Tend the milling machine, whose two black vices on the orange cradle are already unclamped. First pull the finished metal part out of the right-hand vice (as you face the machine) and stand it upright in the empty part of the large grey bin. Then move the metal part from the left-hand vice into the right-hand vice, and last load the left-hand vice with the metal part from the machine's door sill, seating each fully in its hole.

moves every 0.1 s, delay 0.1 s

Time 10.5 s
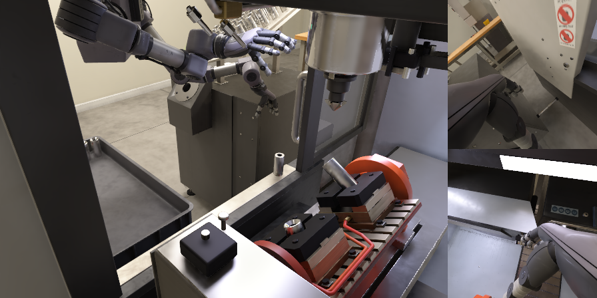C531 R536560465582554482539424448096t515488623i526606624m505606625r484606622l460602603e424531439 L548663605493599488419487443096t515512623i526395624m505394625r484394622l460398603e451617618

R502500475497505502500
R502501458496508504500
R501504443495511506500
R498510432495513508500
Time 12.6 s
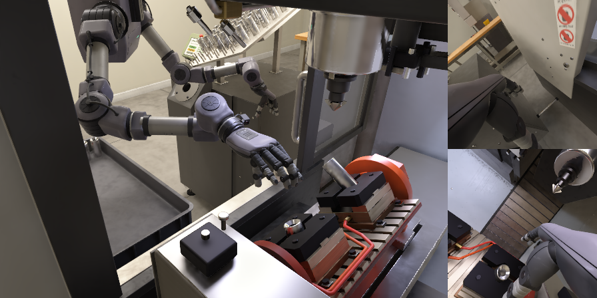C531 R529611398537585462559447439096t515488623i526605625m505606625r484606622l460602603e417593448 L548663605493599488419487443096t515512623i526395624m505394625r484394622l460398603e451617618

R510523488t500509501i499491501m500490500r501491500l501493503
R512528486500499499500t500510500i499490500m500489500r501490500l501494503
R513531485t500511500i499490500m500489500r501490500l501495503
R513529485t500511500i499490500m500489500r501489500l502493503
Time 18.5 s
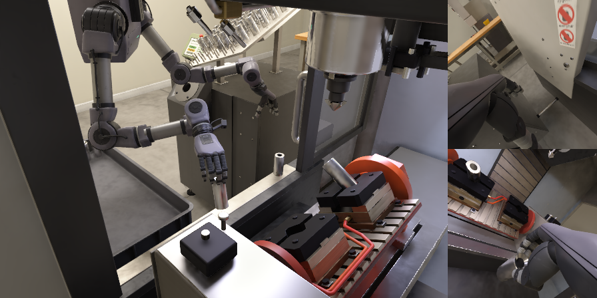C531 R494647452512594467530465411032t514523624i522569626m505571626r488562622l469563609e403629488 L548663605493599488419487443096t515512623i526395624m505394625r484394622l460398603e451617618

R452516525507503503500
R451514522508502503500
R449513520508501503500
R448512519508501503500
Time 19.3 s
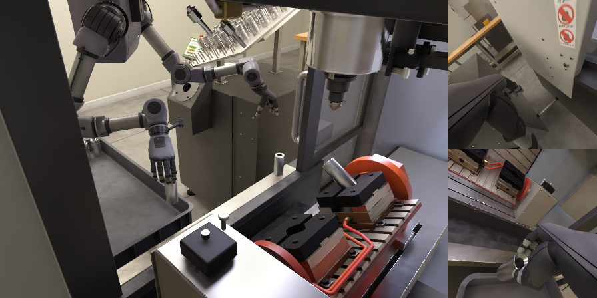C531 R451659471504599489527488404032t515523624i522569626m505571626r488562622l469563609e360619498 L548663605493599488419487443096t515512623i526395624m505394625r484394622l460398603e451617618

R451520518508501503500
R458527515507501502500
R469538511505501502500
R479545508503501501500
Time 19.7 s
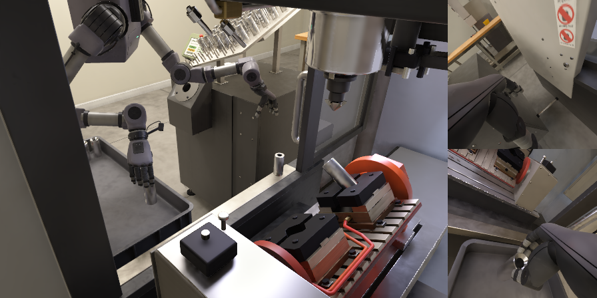C531 R433670478501600498525498403032t515523624i522569626m505571626r488562622l469563609e345610506 L548663605493599488419487443096t515512623i526395624m505394625r484394622l460398603e451617618

R490544504502500500500
R496537501
R499527499
R500518500
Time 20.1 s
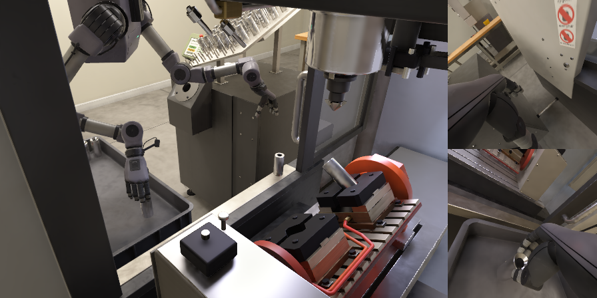C531 R430685479500600500525500403032t515523624i522569626m505571626r488562622l469563609e345611509 L548663605493599488419487443096t515512623i526395624m505394625r484394622l460398603e451617618

R500508500
hold
hold
hold
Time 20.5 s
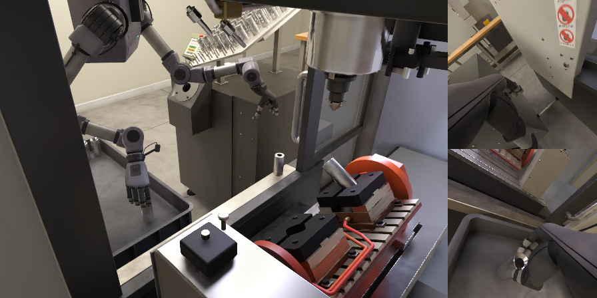C531 R430688479501600500525500403032t515523624i522569626m505571626r488562622l469563609e347612510 L548663605493599488419487443096t515512623i526395624m505394625r484394622l460398603e451617618

hold
R500501500
R501503500
R501504501
R500504501499500500500
R500504500
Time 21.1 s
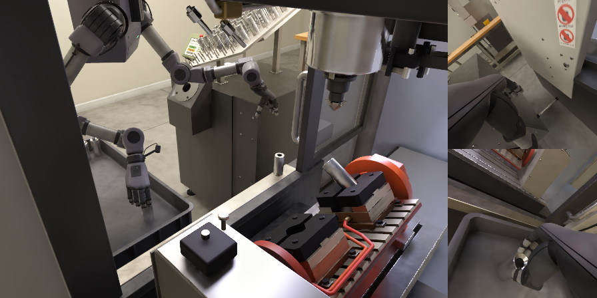C531 R430689479501600500525500403032t515523624i522569626m505571626r488562622l469563609e347613510 L548663605493599488419487443096t515512623i526395624m505394625r484394622l460398603e451617618

R500499500500500500500
hold
hold
hold
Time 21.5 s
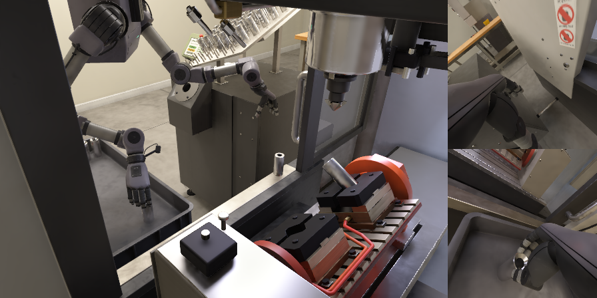C531 R430690479501600499525499403032t515523624i522569625m505570625r488562622l469563609e347613511 L548663605493599488419487443096t515512623i526395624m505394625r484394622l460398603e451617618

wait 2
R499499500499500501500t504526493i498482495m500489497
Rt501510498i499493499m500496499
R500499500500500500500t499500500i500501500m500501500
R500498500t500500499r500501500l500501500
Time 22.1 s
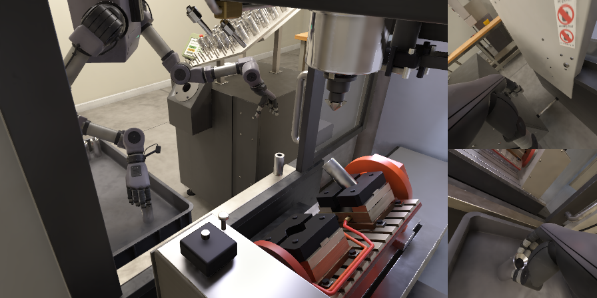C531 R430690479500600498525499403033t515522624i522569626m505571626r488562622l469563609e347613511 L548663605493599488419487443096t515512623i526395624m505394625r484394622l460398603e451617618

Ri500501500m500501500r500502500l500502500
R500496500t501500500i500501500m500501500
R500489500t500498500i500502500m500502500r500503500l499503500
R501478500t500494500i501506499m500506499r499508500l498507500
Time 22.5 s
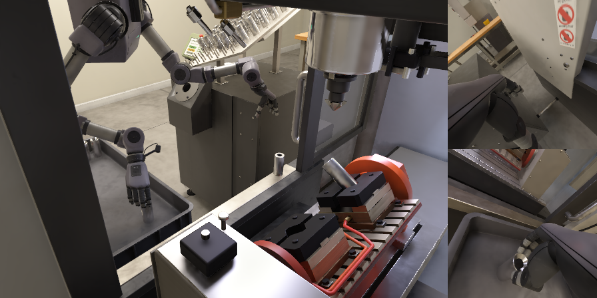C531 R430689479500600499525499403037t515520624i523571626m505573626r488564622l468564609e347613511 L548663605493599488419487443096t515512623i526395624m505394625r484394622l460398603e451617618

R507467499498499499500t500492500i501508499m500509499r499514500l497513500
R515459499496497499500t500492501i501509500m500509500l497514500
R528461498493495498500m500505500r499512500l498512500
R539467498490494496500t500498500
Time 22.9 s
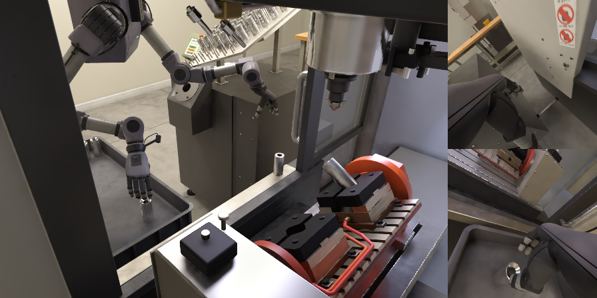C531 R433676479501600496527496404052t515513624i523579625m505581625r487576622l466576610e346611510 L548663605493599488419487443096t515512623i526395624m505394625r484394622l460398603e451617618

R545473497489493495500
R547474497488491495500r500501500
R548475496488491495500
R549476497488491495500
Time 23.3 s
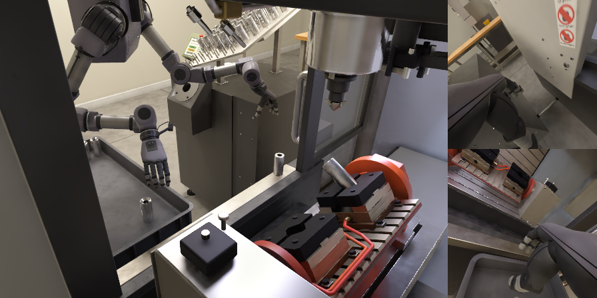C531 R453662477509598480537478410056t515511624i524582626m505583625r486583622l464583610e359622514 L548663605493599488419487443096t515512623i526395624m505394625r484394622l460398603e451617617

R548477497488492495500
R548477495488492494500
R549477494488492494500
R548478493489492495500
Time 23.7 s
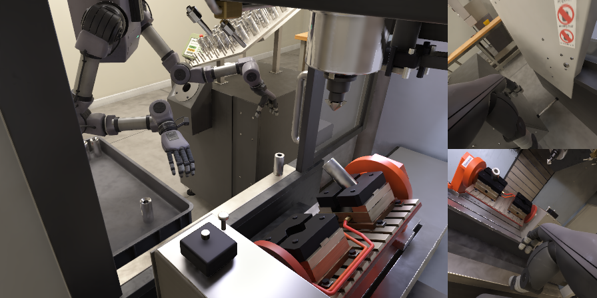C531 R471654475518593467544463418056t515511624i524582626m505583625r486583622l464583610e370628515 L548663605493599488419487443096t515512623i526395624m505394625r484394622l460398603e451617617

R548479492489492495500
R548480490489492495500
R549480488490492495500
R549481487490492496500
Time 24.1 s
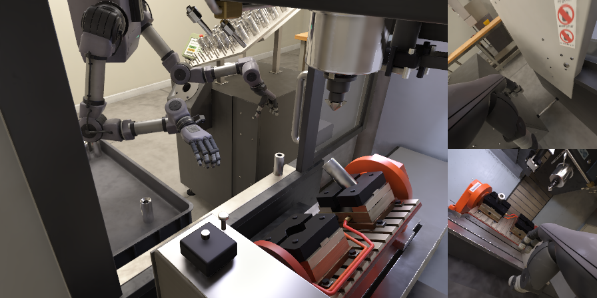C531 R493644471529584454550446433056t515511624i524582626m505583625r486583622l464583610e389633508 L548663605493599488419487443096t515512623i526395624m505394625r484394622l460398603e451617617

R548482487490493496500
R547483486491493495500
R549483485491493495500
R549483484491493496500
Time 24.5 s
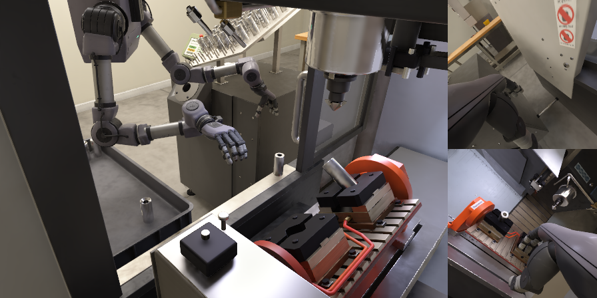C531 R511637466538577448553436444056t515511624i524582626m505583625r486583622l464583610e400633503 L548663605493599488419487443096t515512623i526395624m505394625r484394622l460398603e451617617

R549484484491494496500
R549484484491494496500
R549484484491493496500
R547484484491493496500
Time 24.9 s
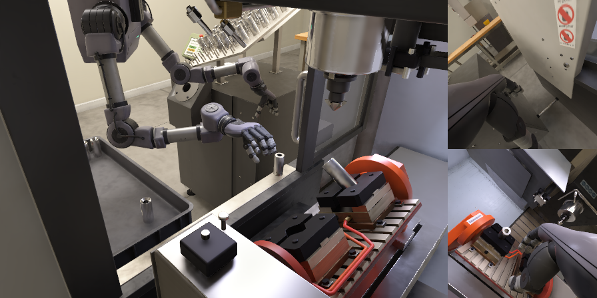C531 R532630459546567442553427458056t515511624i524582626m505583625r486582622l464583610e417631497 L548663605493599488419487443096t515512623i526395624m505394625r484394622l460398603e451617617

R547484484491493495500
R545485485492493496500
R539488487493494497500
R532490489494495497500
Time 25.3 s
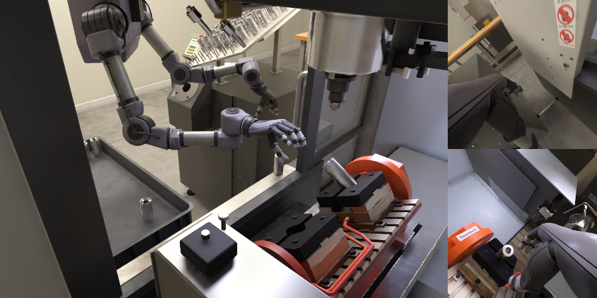C531 R554622452556556439552419474056t515511624i524582626m505583625r486583622l464583610e435624491 L548663605493599488419487443096t515512623i526395624m505394625r484394622l460398603e451617617

R523493493496496498500
R515496495498497499500
R508498498
hold
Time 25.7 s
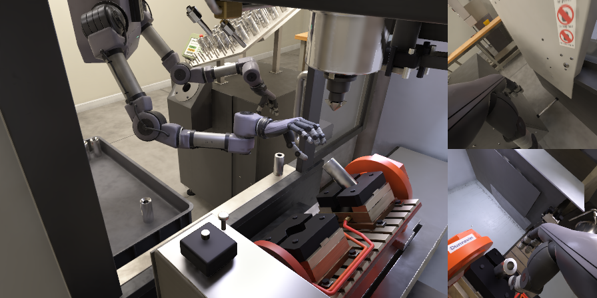C531 R562619449560551438552416481056t515511624i524582626m505583625r486583622l464583610e440621489 L548663605493599488419487443096t515512623i526395624m505394625r484394622l460398603e451617617

hold
hold
hold
hold
hold
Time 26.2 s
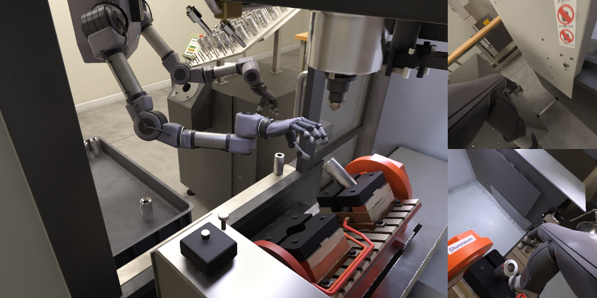C531 R563619449560551439551416481056t515511624i524582626m505583625r486582622l464583610e441620489 L548663605493599488419487443096t515512623i526395624m505394625r484394622l460398603e451617618

R501499500500500499500
hold
hold
hold
R505506494499501500500t500502500i500498500m500498500r500498500l500499500
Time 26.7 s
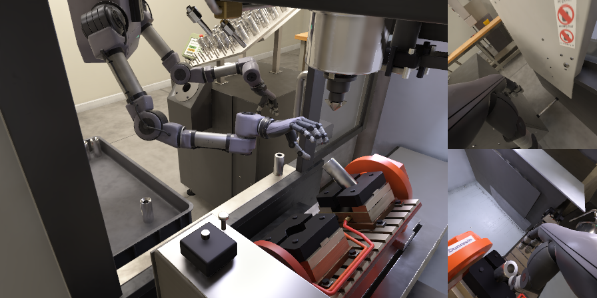C531 R563619449561550439551416481056t515511624i524582626m505583625r486582622l464583610e441620489 L548663605493599488419487443096t515512623i526395624m505394625r484394622l460398603e451617618

R510511487498501499500i500499500m500499500r500497500l501497500
R514513483498501498500t500511500i500495500m500497500r500497500
R514512483t500501500i500499500m500499500r500499500l500501500
R512511486t500504500i500498500m500499500r500499500l500499500
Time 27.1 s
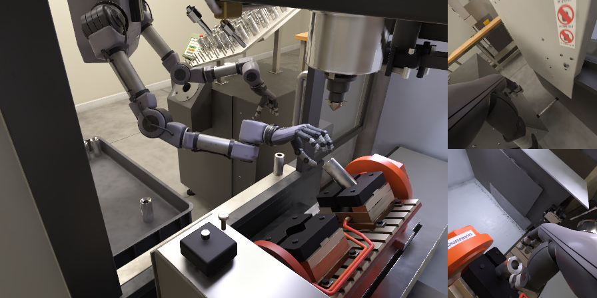C531 R568623443561548436549415483047t515518624i523579626m505580625r486580622l465581610e447616487 L548663605493599488419487443096t515512623i526395624m505394625r484394622l460398603e451617617

R509507490t500497500m500498500
R505504495
hold
hold
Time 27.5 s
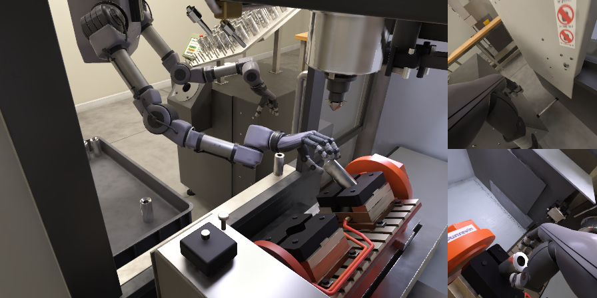C531 R571625440561548437549415482048t515515624i523578626m505579625r486579622l465580610e450613486 L548663605493599488419487443096t515512623i526395624m505394625r484394622l460398603e451617617

hold
Rt500503500i500496500m500497500r500496500l500498500
Rt500505500i499494500m500495500r500495500l501497500
Rm500495500r500495500l501496500
Rt500504500i499494500m500495500r500495500l501496500
Rt500503500i499494499m500495500r500494500l501496500
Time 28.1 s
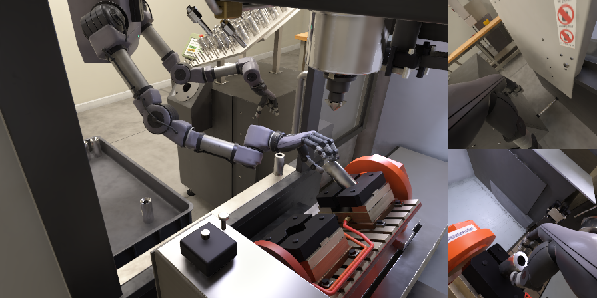C531 R571625440561548437549415482039t515519624i523573626m505574625r487574622l466576610e450613486 L548663605493599488419487443096t515512623i526395624m505394625r484394622l460398603e451617618

Rt500503500i500499499m500495500r500495500l501496500
Rt500499500i500498499m500499500r501494500l501496500
Rt501513498i499492499m500498499l501494500
Rt502525493i499485497m500494498l501494500
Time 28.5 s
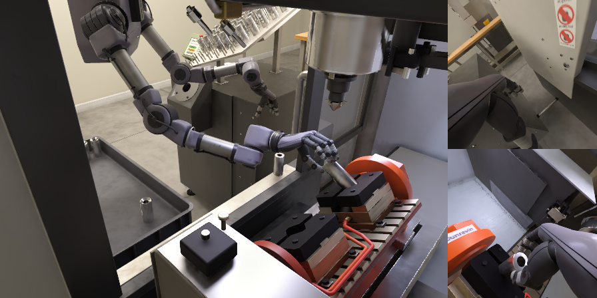C531 R571625440561548437549415482036t515520624i523572625m505571626r487567622l467571610e450613486 L548663605493599488419487443096t515512623i526395624m505394625r484394622l460398603e451617618

Rt502525493i499485497
Rt502525493i499483496m500491498r500498500l501497500
Rt502525493i499482495m500490497
hold
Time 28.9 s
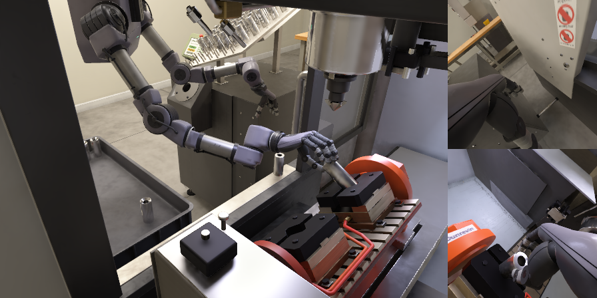C531 R571625440561548437549415482033t515524624i523571626m505572626r488565622l468566610e450613486 L548663605493599488419487443096t515512623i526395624m505394625r484394622l460398603e451617618

Rt503527492
Rt503527491i499482495
Rt503528491
Rt503529491i498481495
R497498502t503529490i498480494m500489496
R493494507t504530489
R488488509502501500500t504532488i498479493
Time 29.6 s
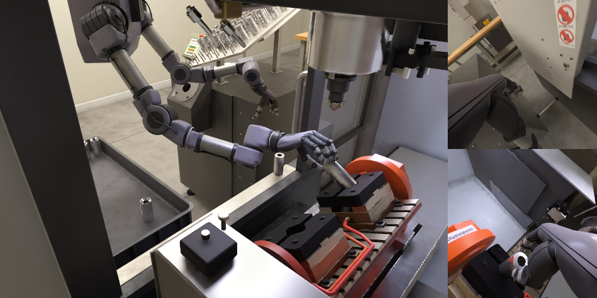C531 R570625441561548437549415482032t514523624i523570626m505571625r488564622l468565610e450614486 L548663605493599488419487443096t515512623i526395624m505394625r484394622l460398603e451617618

R486483507505502501500t504533488
R486481500509504502500i498478493m500488496
R487481491513506504500t505534488
R489482485515507504500
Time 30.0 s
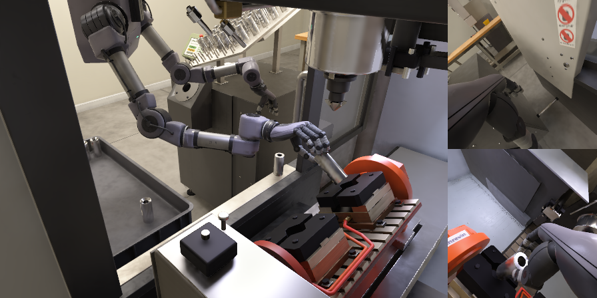C531 R564619442558555440550418473032t514524624i523570626m505571625r488564622l468565610e445618488 L548663605493599488419487443096t515512623i526395624m505394625r484394622l460398603e451617618

R488482481516507505500
R483482476516506505500
R477483468514505506500
R471487461510504506500
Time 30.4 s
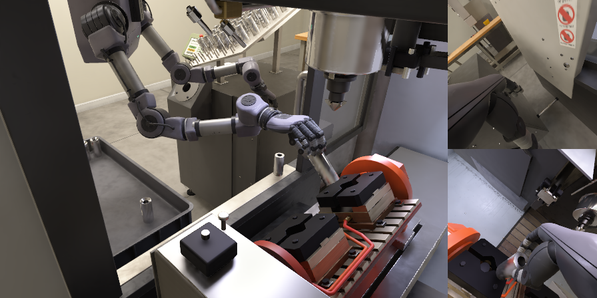C531 R558613434548572450553431451032t514524624i523570626m505571626r488564622l468565610e445617486 L548663605493599488419487443096t515512623i526395624m505394625r484394622l460398603e451617618

R467490458507502505500
R465492457505501504500
R465493455504500504500
R466493456504500504500
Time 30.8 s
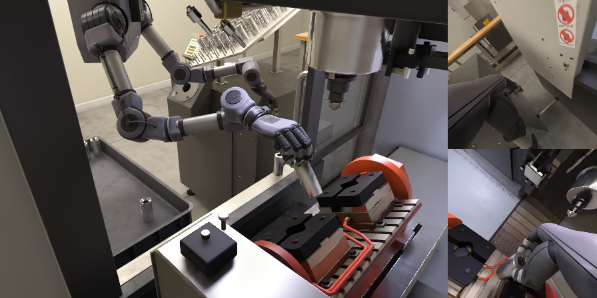C531 R544610417542580457556440443032t514524624i523570626m505571626r488564622l468565610e435611470 L548663605493599488419487443096t515512623i526395624m505394625r484394622l460398603e451617618

R467493458503500504500
R472496462503501503500
R479502466503501502500
R489508475502500502500t507534487
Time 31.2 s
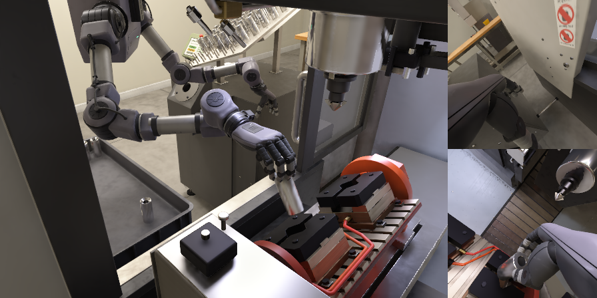C531 R532609401537584461559446440032t514524624i523570626m505571626r488564622l468565610e421597451 L548663605493599487419487443096t515512623i526395624m505394625r484394622l460398603e451617618

R498510484
R502509493
R502504498
hold
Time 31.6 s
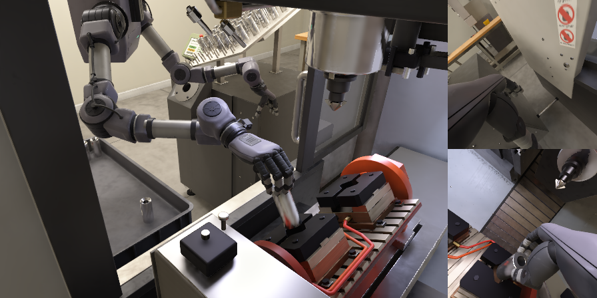C531 R531613395536585462560447439032t516524624i523570626m505571625r488564622l468565610e419595449 L548663605493599488419487443096t515512623i526395624m505394625r484394622l460398603e451617618

hold
hold
R502503498500500499500
R505507496t504534487
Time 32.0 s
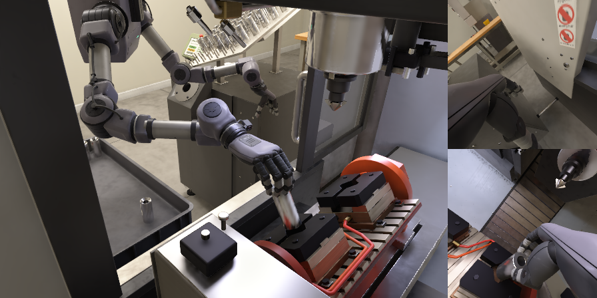C531 R531613395537585462559447439032t516524624i523570626m505571625r488564622l468565610e420595450 L548663605493599488419487443096t515512623i526395624m505394625r484394622l460398603e451617618

R506512495499500499500
R507514494
R508518492
R510521490
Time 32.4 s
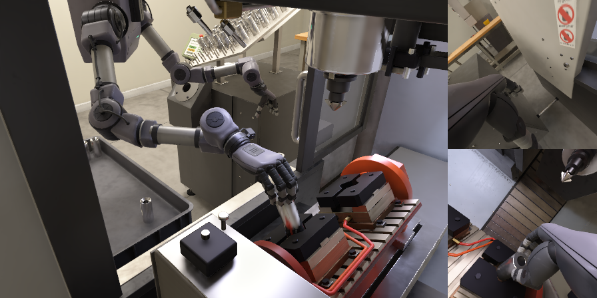C531 R533618393537584461559447440032t516524624i523570626m505571626r488564622l468565610e423599453 L548663605493599488419487443096t515512623i526395624m505394625r484394622l460398603e451617617

R510523490
R509522491
R508518492
R506513494
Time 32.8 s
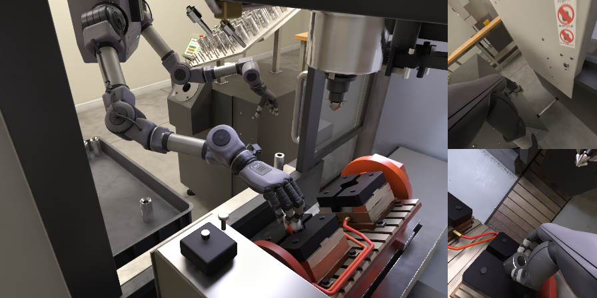C531 R537628389537585462559447440032t516524624i523570626m505571625r488564622l468565610e431603459 L548663605493599488419487443096t515512623i526395624m505394625r484394622l460398603e451617617

R504509496
R502505498
R502502499
R501500499t503533487
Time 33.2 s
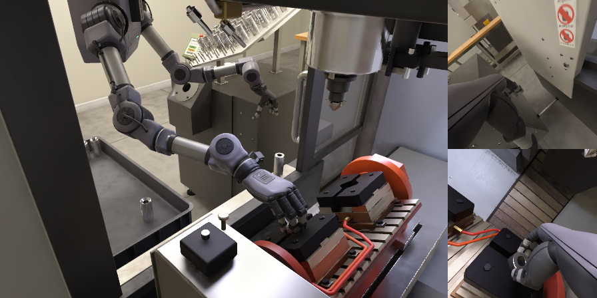C531 R538631387537584461559446440032t516524624i523570626m505571625r488564622l468565610e436603462 L548663605493599488419487443096t515512623i526395624m505394625r484394622l460398603e451617617

hold
hold
Rt502518496i499489498m500494498
Rt501500500i500500501m500499500
R499499500t501500500i500501500m500501500r500501500l500501500
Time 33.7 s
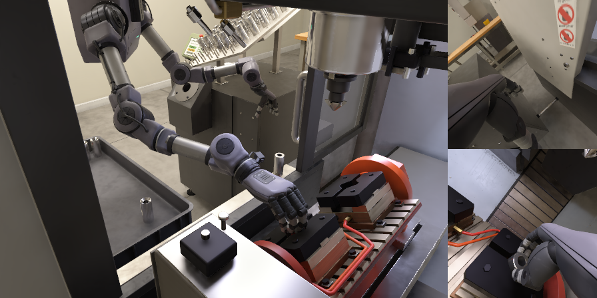C531 R539631387537584461559446440033t514523624i523571626m505571626r488564622l468565610e436603462 L548663605493599488419487443096t515512623i526395624m505394625r484394622l460398603e451617618

Rt501500500
Rt501500500i500501499m500501500r500502500l500502500
R499497501i500501500m500501500r500502500l500502500
R496490504t500496500i500505500m500505500r499506500l499505500
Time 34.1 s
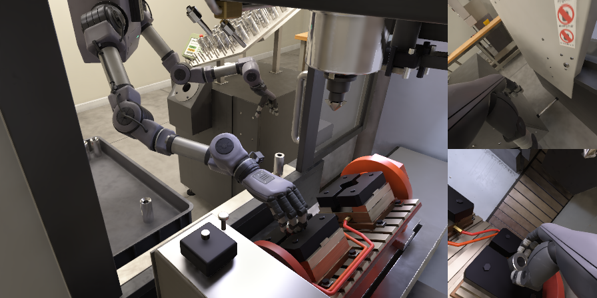C531 R538631387537584461559446440037t515520624i523572626m505573626r488565622l468566610e436603462 L548663605493599488419487443096t515512623i526395624m505394625r484394622l460398603e451617618

R493482509t500493500i501507500m500508500r499510500l498510500
R491478521501498500500t500489500i501509500m500510500r499511500l497514500
R491479533501496501500t500493500m500506500r499512500l497512500
R495490545501493502500t500497500
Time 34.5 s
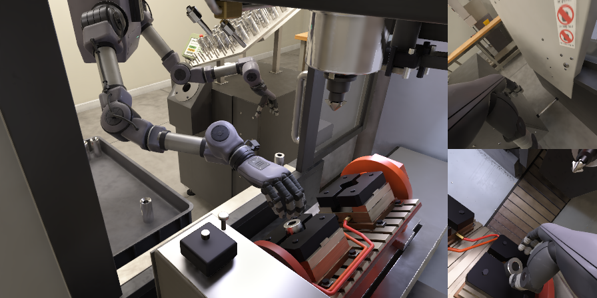C531 R535623396538584462561446441056t515511624i524581626m505582626r486578622l465580610e425602457 L548663605493599488419487443096t515512623i526395624m505394625r484394622l460398603e451617618

R501501551501491502500
R504509555501489502500
R505510553501489502500
R505509553501490502500
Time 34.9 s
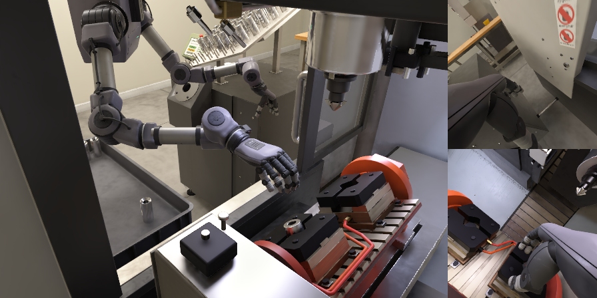C531 R536624414540585467568448449056t515511624i524582626m505583626r486582622l464583610e420605457 L548663605493599488419487443096t515512623i526395624m505394625r484394622l460398603e451617618

R505509554501490502500
R505509555501489502500
R505510554501489502500
R505510552501490501500
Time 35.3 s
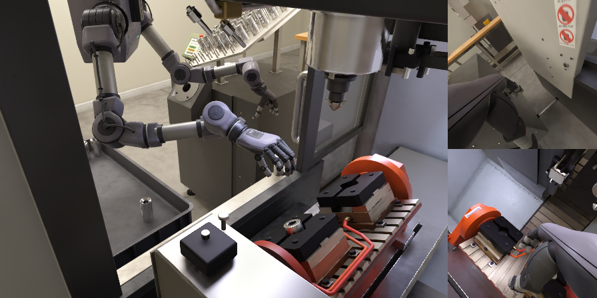C531 R538628439542587475577451460056t515511624i524582626m505583626r486582622l464583610e418615467 L548663605493599488419487443096t515512623i526395624m505394625r484394622l460398603e451617618

R505510553501490501500
R505511553501490502500
R505512551501490502500
R506514552502489502500
